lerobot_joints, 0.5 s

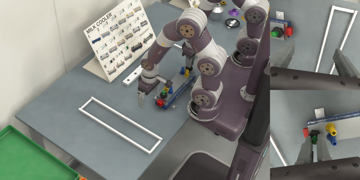R joints -17 2 40 121 0 17 17, 300 -117 107, 0 0 -100, 0 100 0, 15. L joints 12 1 20 133 0 25 -12, 300 238 167, 0 0 -100, 1 100 0, 94. Torso joints 754. Base. Camera -336 1187 1445, 41 -55 -73, -80 -60 0
{"right_j1.pos": -16.6, "right_j2.pos": 2.3, "right_j3.pos": 39.8, "right_j4.pos": 121.2, "right_j5.pos": -0.1, "right_j6.pos": 16.9, "right_j7.pos": 17.0, "right_grip.pos": 16, "left_j1.pos": 11.6, "left_j2.pos": 1.5, "left_j3.pos": 20.4, "left_j4.pos": 132.7, "left_j5.pos": 0.1, "left_j6.pos": 25.3, "left_j7.pos": -12.2, "left_grip.pos": 100, "t1.pos": 753.5, "forward.pos": 0.0, "left.pos": 0.0, "turn_left.pos": 0.0}

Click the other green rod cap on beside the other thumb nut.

{"right_j1.pos": -16.8, "right_j2.pos": 3.4, "right_j3.pos": 40.7, "right_j4.pos": 120.6, "right_j5.pos": -0.1, "right_j6.pos": 15.3, "right_j7.pos": 17.2, "right_grip.pos": 7, "left_j1.pos": 11.6, "left_j2.pos": 1.6, "left_j3.pos": 20.3, "left_j4.pos": 132.6, "left_j5.pos": 0.1, "left_j6.pos": 25.4, "left_j7.pos": -12.3, "left_grip.pos": 100, "t1.pos": 753.1, "forward.pos": 0.0, "left.pos": 0.0, "turn_left.pos": 0.0}
